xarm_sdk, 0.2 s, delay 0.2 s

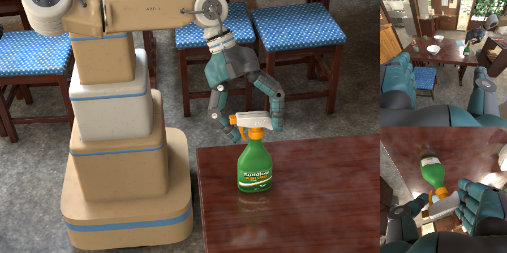R 407 -648 920, 31 -44 -84, 94 4 33, 70, tips 0 -50 180, 43 46 183, 14 46 183, -14 46 183, -43 46 183. L 656 18 1094, 9 -95 -29, -99 -11 4, 156, tips 0 97 180, 43 -93 183, 14 -93 183, -14 -93 183, -43 -93 183. Camera 259 -1530 1650, 0 77 -63, 100 -5 -6
right.set_servo_cartesian([406.6, -647.9, 920.0, 158.5, 25.5, 83.0])
right.set_gripper_position(378)
right.move_thumb(0.0, -49.5, 179.6)
right.move_index(42.7, 45.8, 183.3)
right.move_middle(14.2, 45.9, 183.3)
right.move_ring(-14.2, 45.8, 183.3)
right.move_little(-42.7, 45.8, 183.3)
left.set_servo_cartesian([655.9, 17.9, 1094.3, 171.6, -72.9, -75.6])
left.set_gripper_position(850)
left.move_thumb(0.0, 96.6, 180.2)
left.move_index(42.7, -93.4, 183.4)
left.move_middle(14.2, -93.4, 183.4)
left.move_ring(-14.2, -93.4, 183.4)
left.move_little(-42.7, -93.4, 183.4)

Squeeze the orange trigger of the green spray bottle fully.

right.set_servo_cartesian([408.1, -647.3, 920.0, 157.6, 25.3, 82.6])
right.set_gripper_position(297)
right.move_thumb(0.0, -25.1, 174.9)
right.move_index(42.7, 33.6, 181.4)
right.move_middle(14.2, 32.7, 181.5)
right.move_ring(-14.2, 32.6, 181.4)
right.move_little(-42.7, 33.6, 181.4)
left.set_servo_cartesian([655.9, 17.8, 1094.3, 171.8, -73.0, -75.7])
